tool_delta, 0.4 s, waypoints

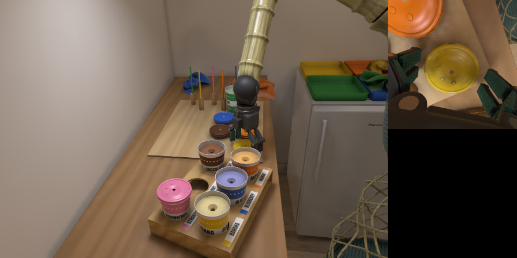R 147 604 913, 0 100 0, 53 0 -85, 108. Camera 1438, -4 49 87, 100 8 0

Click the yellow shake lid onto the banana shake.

R500499510500500500500
